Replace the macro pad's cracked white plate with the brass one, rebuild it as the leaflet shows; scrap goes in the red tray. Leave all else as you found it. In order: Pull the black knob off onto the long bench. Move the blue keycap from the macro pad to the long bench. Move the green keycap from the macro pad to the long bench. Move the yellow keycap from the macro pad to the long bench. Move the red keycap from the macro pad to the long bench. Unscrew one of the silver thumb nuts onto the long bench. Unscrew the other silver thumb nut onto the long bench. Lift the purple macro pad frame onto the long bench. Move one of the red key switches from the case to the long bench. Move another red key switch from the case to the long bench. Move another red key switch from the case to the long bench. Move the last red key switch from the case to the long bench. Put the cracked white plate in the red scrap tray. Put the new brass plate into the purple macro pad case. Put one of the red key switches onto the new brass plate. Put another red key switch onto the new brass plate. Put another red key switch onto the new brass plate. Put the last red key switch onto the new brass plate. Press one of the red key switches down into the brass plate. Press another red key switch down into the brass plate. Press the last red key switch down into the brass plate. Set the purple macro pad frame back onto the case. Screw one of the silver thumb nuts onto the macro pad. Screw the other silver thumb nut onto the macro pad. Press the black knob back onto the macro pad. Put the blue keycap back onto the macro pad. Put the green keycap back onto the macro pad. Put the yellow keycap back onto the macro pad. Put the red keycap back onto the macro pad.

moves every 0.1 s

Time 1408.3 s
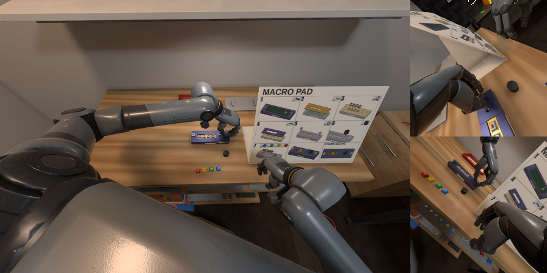C556 R554636303500600501478499597031t517523623i526571625m506571625r487540567e598605203 L524638350495600501401496489015t517469624i525438624m506437625r487458560e418584319 E522556

L501500499500455499500r500501505
L501501499501454500500r500501505
L501501500501454500500r500501504
L502501501501454500500r500501503
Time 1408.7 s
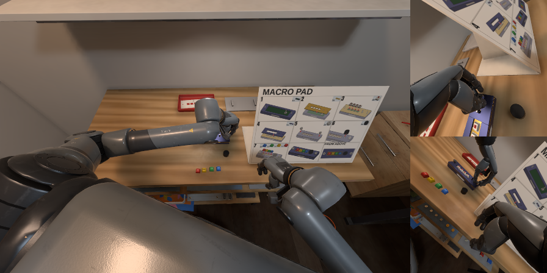C556 R554636304500600501478499597031t517523623i526571625m506571625r487540567e598605203 L526638350497600498429496430015t517469624i525438624m506437625r487459565e419597309 E522556

L502501500501455500500r500501502
L501501499501463501500
L500501500501474501500
L500501500500486501500
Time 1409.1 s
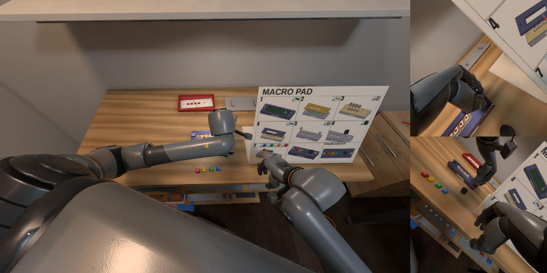C556 R554636304500600501478499597031t517523623i526571625m506571625r487540567e598605203 L527638351498600497469496405015t517469624i525438624m506437625r487460567e430607304 E522556

L500501500500495501500
hold
hold
Lt500496500i500502500m500503500
Lt500494500i500504500m500506500
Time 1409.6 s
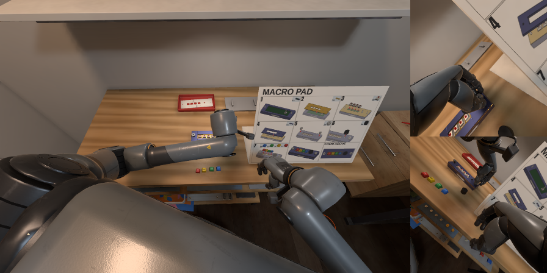C556 R554636304500600501478499597031t517523623i526571625m506571625r487540567e598605203 L527638351497600497471496404013t517468624i525438625m506439625r487460567e432608304 E522556

Lt500494500i500504500
Lt500499499i500505500m500501499
Li500505500
Li500505500
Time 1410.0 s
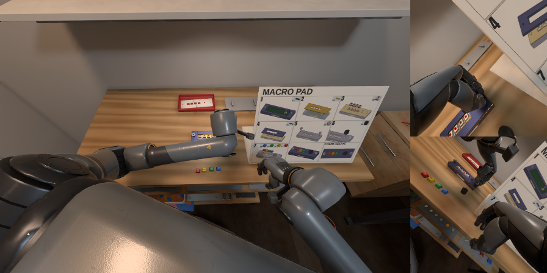C556 R554636304500600501478499597031t517523623i526571625m506571625r487540567e598605203 L527638351497600497471496404009t516467624i524443625m506440625r487460567e432608304 E522556

Lt500497499i500500499m500502499
Lt501492499i500501499m500504499r500500499
L499500499t501493499m500503499r500500497
L499501500m500503499
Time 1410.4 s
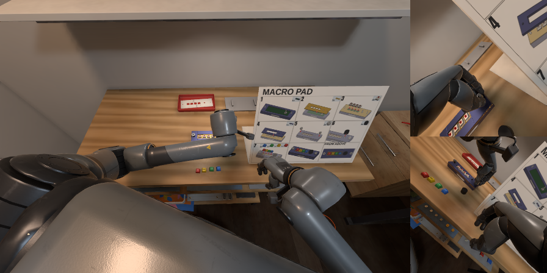C556 R554636304500600501478499597031t517523623i526571625m506571625r487540567e598605203 L527638351497600497471496404008t517466624i524443625m506440625r487460566e432608304 E522556

Li500503499m500504499r500500497
Lt500494498r500500497
Lr500500497
L500501500500505500500t500493498r500500497
L500501500500512500500r500499498
